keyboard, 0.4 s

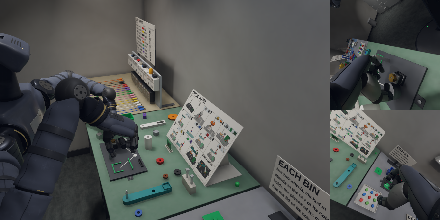R -110 424 561, 0 100 0, 93 0 37, 23, tips 14 21 124, 15 74 125, 6 43 74, -10 40 66, -21 39 59. L -249 719 1059, 30 95 -6, 12 2 99, 19, tips 17 -23 106, 17 -70 108, 6 -44 74, -10 -40 65, -21 -39 59. Base. Camera 788, 1 47 88, 100 -1 0

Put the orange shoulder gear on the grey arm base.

L> d11 r84 w6 k1 q4 j1 x1
